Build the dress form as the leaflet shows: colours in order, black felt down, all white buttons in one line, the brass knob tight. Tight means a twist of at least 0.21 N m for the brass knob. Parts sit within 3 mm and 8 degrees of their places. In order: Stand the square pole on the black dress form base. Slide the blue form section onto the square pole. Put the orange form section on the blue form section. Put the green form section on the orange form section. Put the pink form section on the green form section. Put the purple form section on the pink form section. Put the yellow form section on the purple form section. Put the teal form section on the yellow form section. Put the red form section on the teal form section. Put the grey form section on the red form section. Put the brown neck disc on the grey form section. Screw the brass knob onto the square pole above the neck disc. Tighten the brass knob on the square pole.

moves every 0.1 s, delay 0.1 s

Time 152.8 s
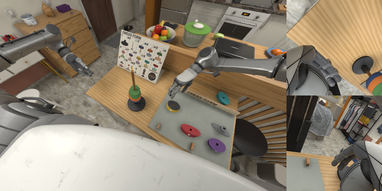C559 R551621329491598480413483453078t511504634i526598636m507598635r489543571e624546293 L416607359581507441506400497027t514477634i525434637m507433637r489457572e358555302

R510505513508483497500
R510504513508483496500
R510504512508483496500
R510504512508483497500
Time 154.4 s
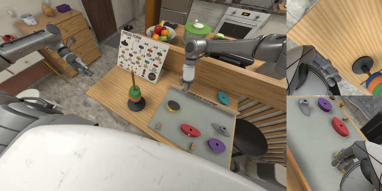C559 R571630356507597525498525403078t511504634i526598636m507598635r489543571e606539307 L416607359581507441506400497027t514477634i525434637m507433637r489457572e358555302

R511503519500483492500
R511504519499483491500
R510505518499484491500
R510505518500484491500
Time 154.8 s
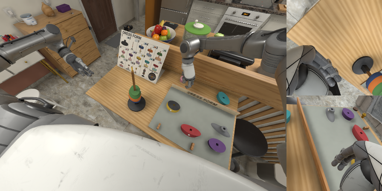C559 R575632365512596526526522406078t511504634i526598636m507598635r489543571e597540312 L416607359581507441506400497027t514477634i525434637m507433637r489457572e358555301

R511506519500483491500
R511506519499483491500
R511505519499483491500
R511505518500483491500
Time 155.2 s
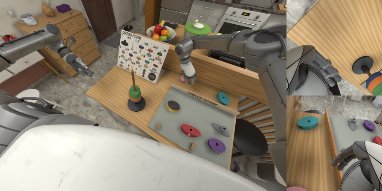C559 R580635374517595528551516415078t511504634i526598636m507598635r489543571e588543316 L416607358581507441506400497027t514477634i525434637m507433637r489457572e358555301

R511504517500483492500
R511505518499483492500
R510504518499485492500
R506503510500491494500
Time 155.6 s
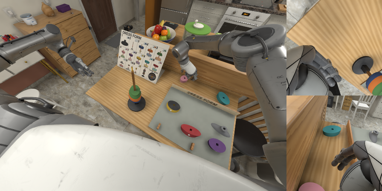C559 R585637383520593530572507431078t511504634i526598636m507598635r489543571e581546318 L416607358581507441506400497027t514477634i525434637m507433637r489457572e358555301

hold
hold
hold
hold
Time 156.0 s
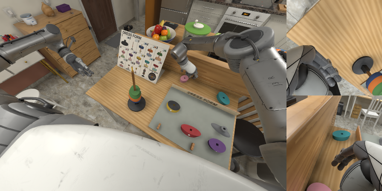C559 R586638385522592532576504435078t511504634i526598636m507598635r489543571e580546318 L416607358581507441506400497027t514477634i525434637m507433637r489457572e358555301

hold
R502500498
hold
hold
hold
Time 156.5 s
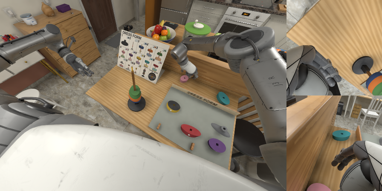C559 R586638385522592532576504435078t511504634i526598636m507598635r489543571e580546318 L416607358581507441506400497027t514477634i525434637m507433637r489457572e358555301

R503500503500495498500
R506501508500491497500
R506502507500492497500
R505501504500495497500
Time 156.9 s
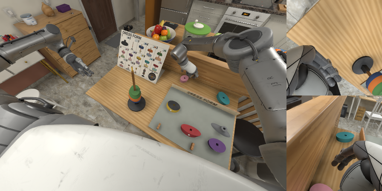C559 R588638388522592533581502441078t511504634i526598636m507598635r489543571e579547318 L416607358581507441506400497027t514477634i525434637m507433637r489457572e358555301

R503500502500497498500
R502499501500498499500
hold
hold
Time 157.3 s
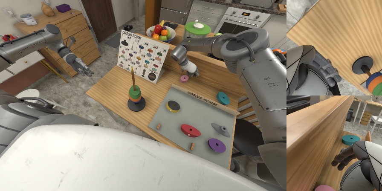C559 R589639389523591534583499445078t511504634i526598636m507598635r489543571e579547318 L416607358581507441506400497027t514477634i525434637m507433637r489457572e358555301

hold
R498510500
R497520501501499500500
R496527501
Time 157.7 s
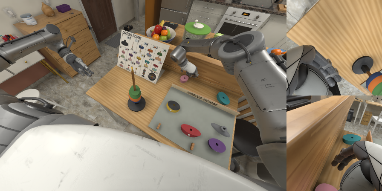C559 R588643390523591534584499445078t511504634i526598636m507598635r489543571e577551318 L416607358581507441506400497027t514477634i525434637m507433637r489457572e358555301

R497528500
R499525498
R501518497
R501513497
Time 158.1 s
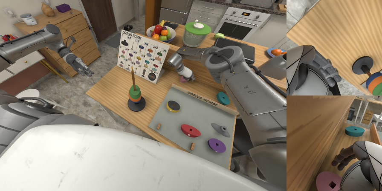C559 R587654390523591534584499446078t511504634i526598636m507598635r489543571e572562317 L416607358581507441506400497027t514477634i525434637m507433637r489457572e358555301

R502509497
R501505498
R500503498
hold
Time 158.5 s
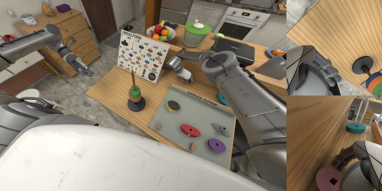C559 R587657390523591534584499446078t511504634i526598636m507598635r489543571e571565317 L416607358581507441506400497027t514477634i525434637m507433637r489457572e358555301

hold
R501499498
hold
Rt501508500i499493500m500493500
Rt503516500i499486500m500489500
Ri499486500m500489500
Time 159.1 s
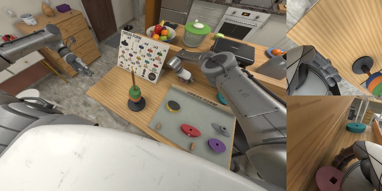C559 R587658390523591535584499446070t512508634i525594636m507595635r489543571e571565317 L416607358581507441506400497027t514477634i525434637m507433637r489457572e358555301

Ri500490500m500490500
Rt502510500i500488499
Rt502513500i500487499m500493500
Ri499489499m500491499
